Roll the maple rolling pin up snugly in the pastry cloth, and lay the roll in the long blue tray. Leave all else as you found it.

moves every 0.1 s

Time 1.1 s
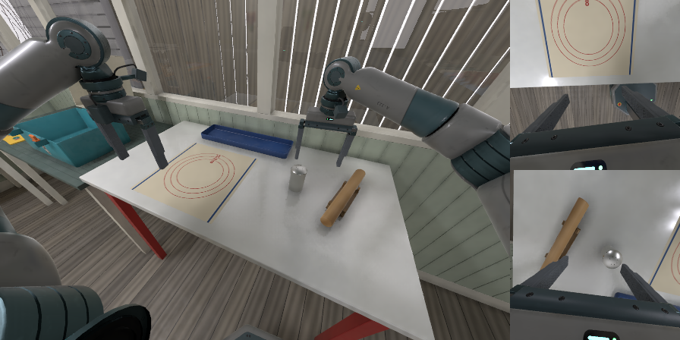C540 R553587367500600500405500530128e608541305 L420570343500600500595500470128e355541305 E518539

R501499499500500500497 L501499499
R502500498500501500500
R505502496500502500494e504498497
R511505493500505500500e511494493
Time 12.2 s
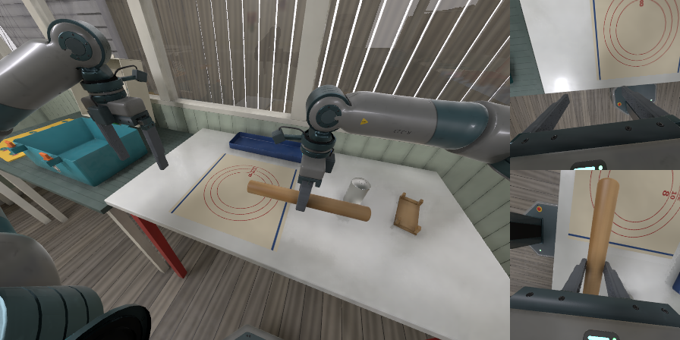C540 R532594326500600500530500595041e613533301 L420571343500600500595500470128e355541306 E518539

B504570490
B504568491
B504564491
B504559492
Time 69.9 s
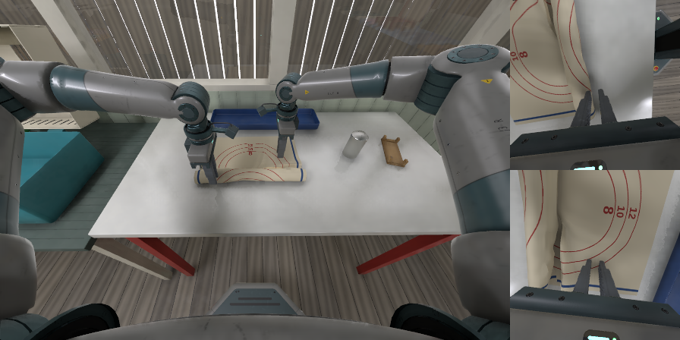C550 R525620375500600500498500600018e595530332 L465610335500600500501500400018e383529320 E500549

R502501504
R502501504
R502501503
R501501503
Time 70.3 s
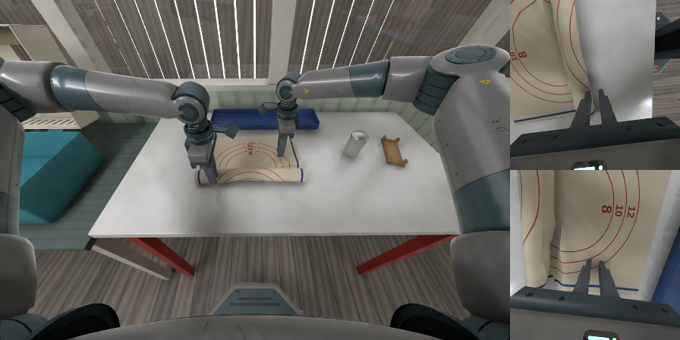C550 R525620377500600500498500600018e594530332 L465610335500600500501500400018e383529320 E500549

R501501504
R501500504
R502501504
hold
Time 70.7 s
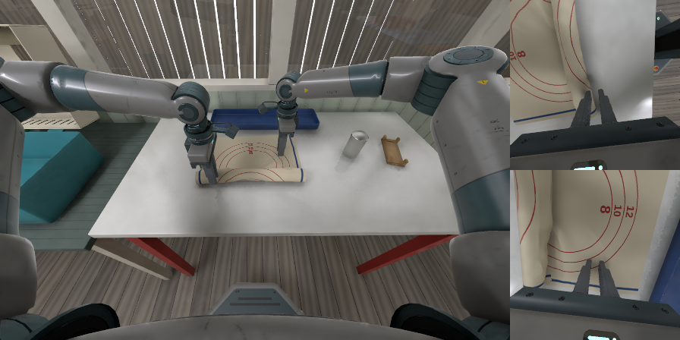C550 R526620378500600500499500600018e594531332 L465610335500600500501500400018e383529320 E500549

R501501501
hold
hold
hold
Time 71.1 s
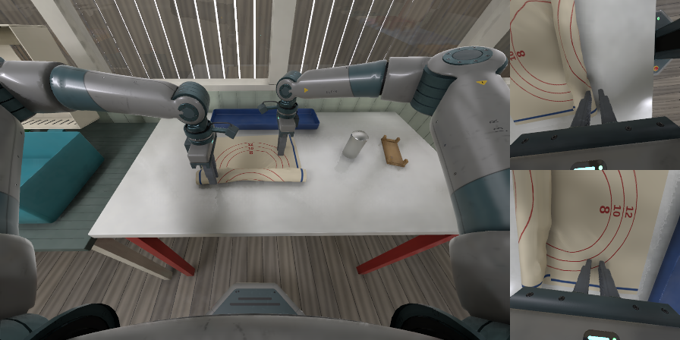C550 R526620379500600500498500600018e594531332 L465610335500600500501500400018e383529320 E500549

hold
hold
hold
hold
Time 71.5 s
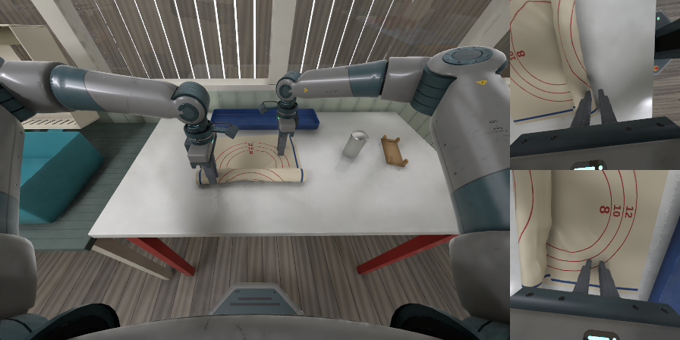C550 R526620379500600500498500600018e594531332 L465610335500600500501500400018e383529320 E500549

R501498499
R501494498
R500490497
R500485496
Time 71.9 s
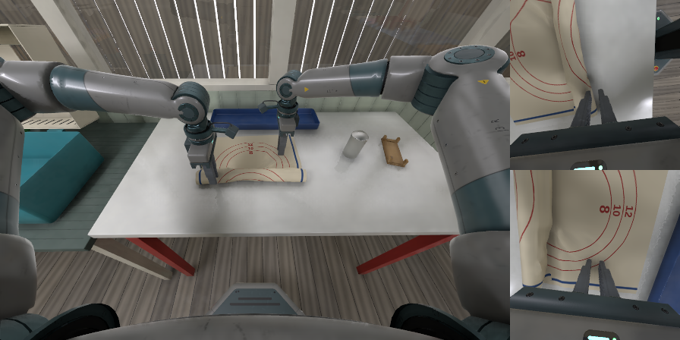C550 R526619378500600500498500600018e594530332 L465610335500600500501500400018e383529320 E500549

R500482495
R500480493
R500480489500501500500
R499479483
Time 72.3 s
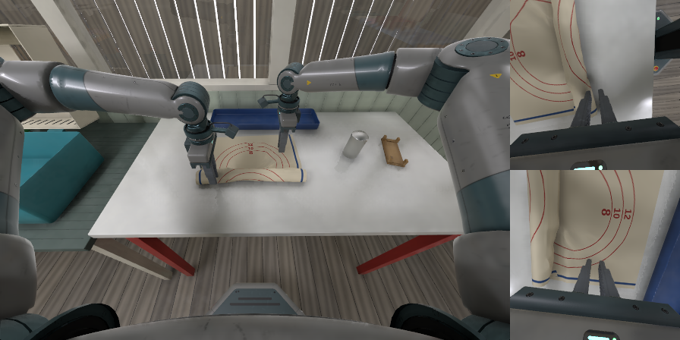C550 R526613377500600500499500600018e595527331 L465610335500600500501500400018e383529320 E500549

R497479473
R496479463
R496482458e510482492
R496485456
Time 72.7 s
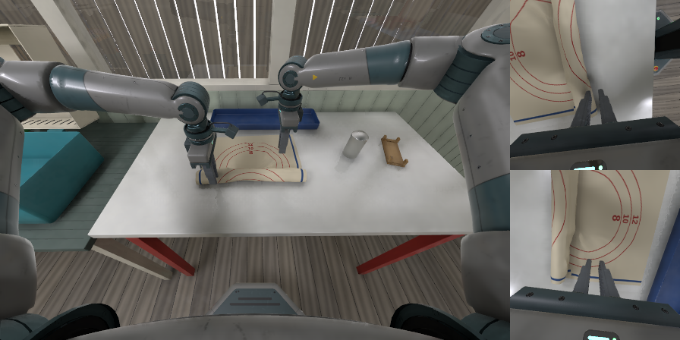C550 R525607369500600500499500600018e599522328 L465610335500600500501500400018e383529320 E500549

R496490457 L501497499
R495494458 L501495500
R495497459 L502492500
R495498461 L502489501
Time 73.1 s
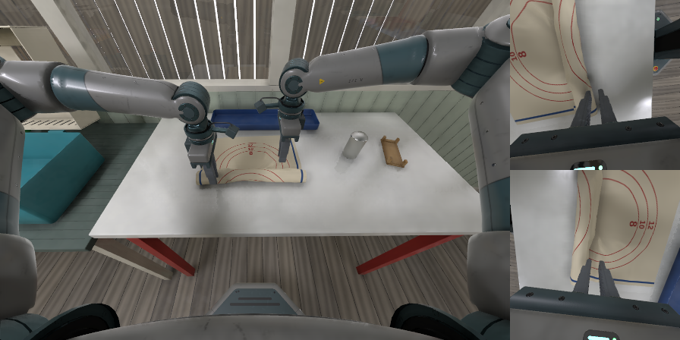C550 R523605355500600501499499600018e601518326 L465610335500600500501500400018e383528320 E500549

R497499466 L503489501
R498500471 L504491502
R499502478 L506495503
R500505483 L507499505
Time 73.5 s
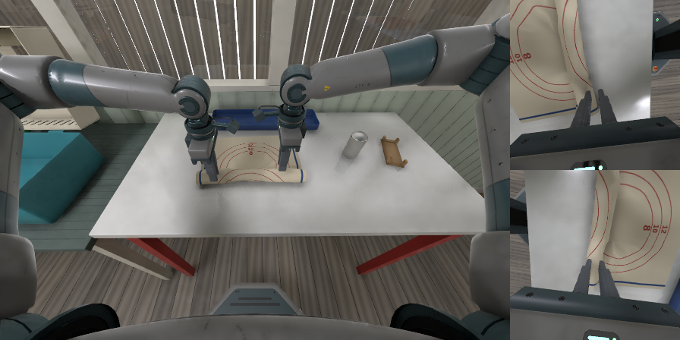C550 R522605344500600500499500600018e602517325 L466607336500600500501500400018e384527321 E500549

R501508488 L508502506
R501510491 L508504506
R501509493e498503501 L508504505
R500507495 L507503504
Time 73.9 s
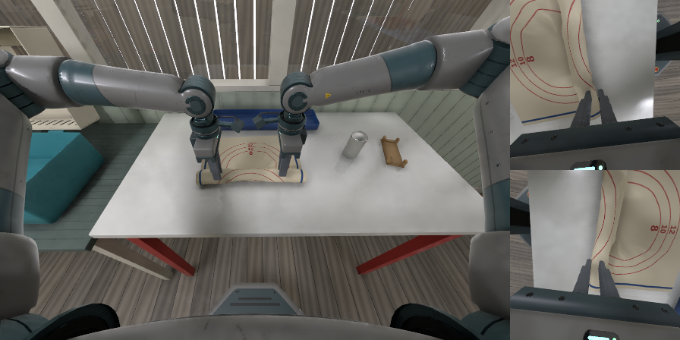C550 R522608341500600500499500600018e603518325 L469608338500600500501500400018e386528322 E500549

R500504496
hold
hold
hold
L500500499
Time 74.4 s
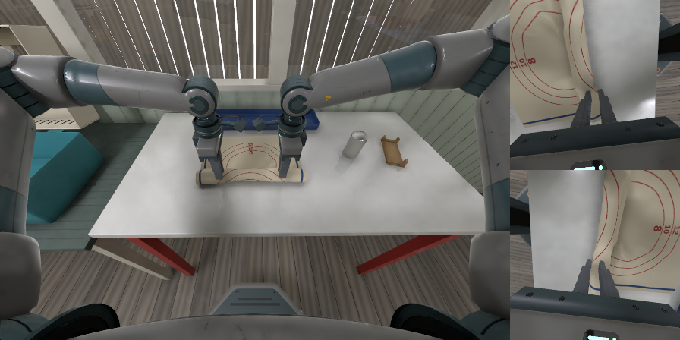C550 R522609340500600500499500600018e602518325 L470608339500600500501500400018e387528323 E500549

R500502499 L500502499
R500505499 L500505499
R500506499 L500506499
R500505499 L500505499
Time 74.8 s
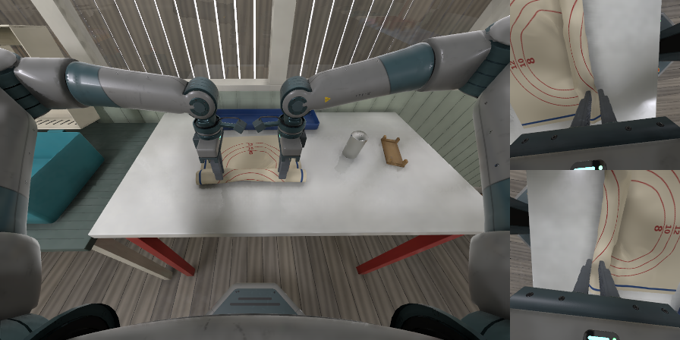C550 R522610340500600500499500600018e602518325 L470610339500600500501500400018e387529323 E500549

L500504499
R500503500
R500502503 L500503502
R500502505 L500502505
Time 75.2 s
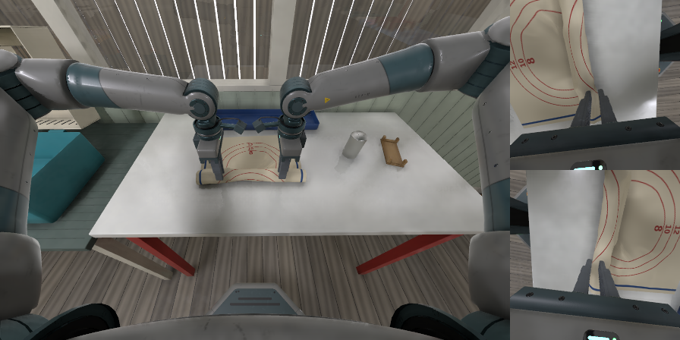C549 R522610341500600500499500600018e602518326 L470610340500600501501501400018e387529324 E500549

R500502508 L500502508
R500502509 L500502509
R500502511 L500502510
R500501512 L500502511
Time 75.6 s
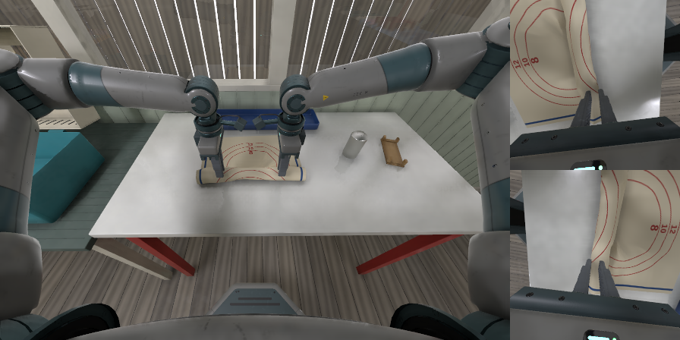C550 R522610344500600500499500600018e602519326 L470609342500600501501501400018e388529324 E500549

R500502513 L500502512
R500502513 L500502513
R500502514 L500502514
R500502514 L500503515
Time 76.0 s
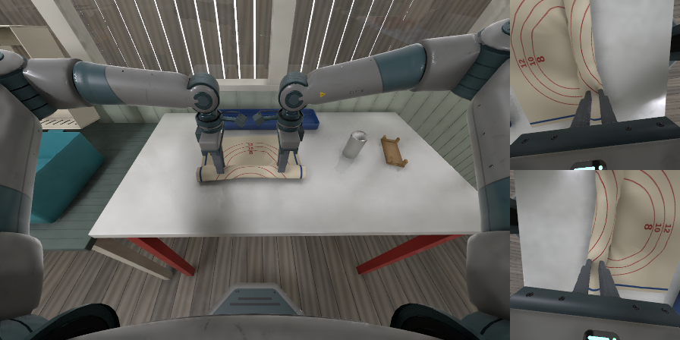C550 R522610348500600500499500600018e601520327 L470609347500600501501501400018e389530324 E500549

R500501515 L500502515
R500499515 L500501515
R500500516 L500500515
R500501517 L500500516
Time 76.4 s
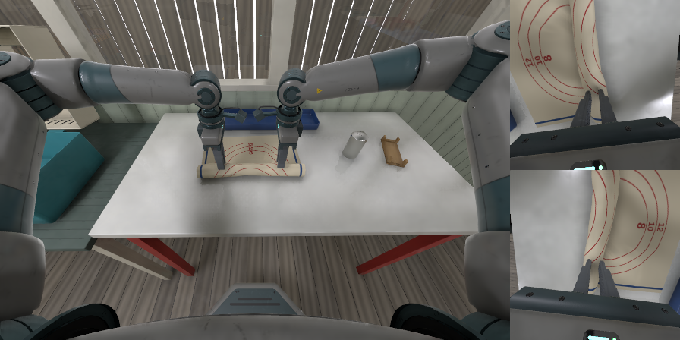C550 R522610352500600500499500600018e600521327 L470610351500600500501500400018e390530325 E500549

R500502517 L500501516
R500502517 L500502516
R500501515 L500503515
R500502515 L500503515
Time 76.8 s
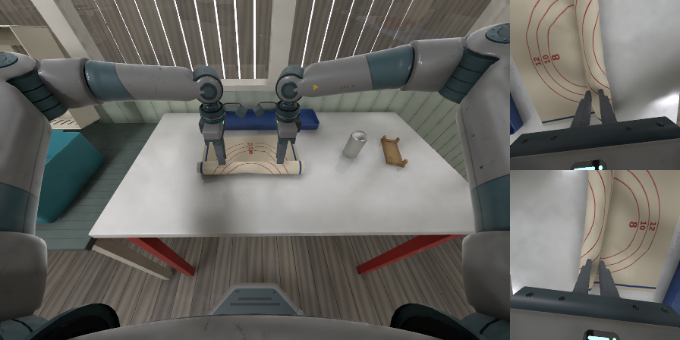C550 R522610358500600499499501600018e599522328 L469609357500600500501500400018e391531326 E500549

R501502514 L500503514
R501502514 L500503513
R500503512 L500503512
R500503511 L500503511
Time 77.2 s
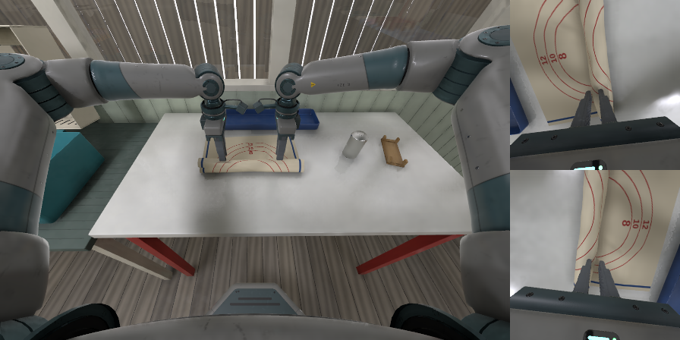C550 R522610363500600499500501600018e598523329 L469609361500600500501500400018e393532327 E500549

R500502510 L500503510
R500502508 L500503508
R500502505
L500502502
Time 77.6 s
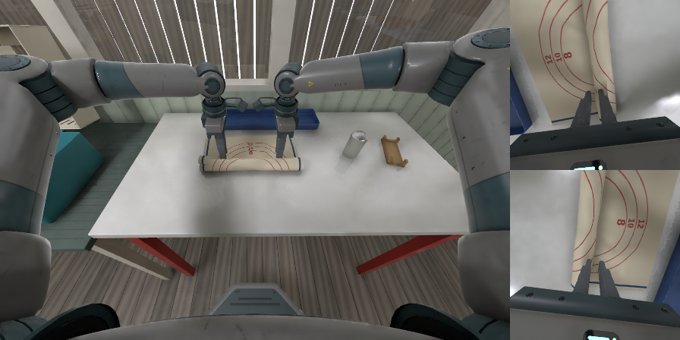C550 R522611366500600500499500600018e597524329 L469610364500600500501500400018e394533327 E500549

R500500500
hold
hold
hold
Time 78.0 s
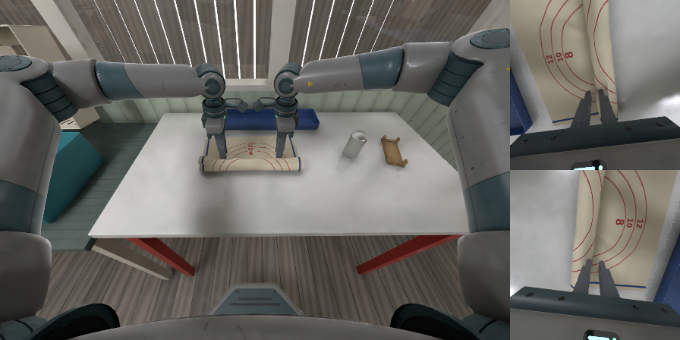C550 R522611366500600500499500600018e597524329 L469610365500600500501500400018e394533327 E500549

L500499499
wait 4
R500496499 L500496499
R500493498501499500500 L500492499
R500488498 L500488498
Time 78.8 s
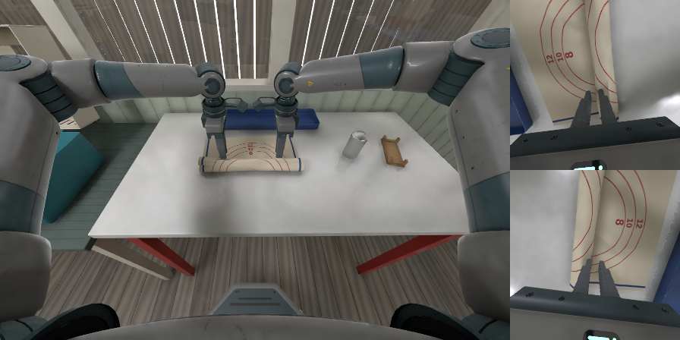C550 R522611366500600500499500600018e597524329 L469610365500600500501500400018e394532327 E500549

R500486496 L499485497501500499500
R500487492 L499486492
R500489486 L499489487
R500491480 L500493481500500500500
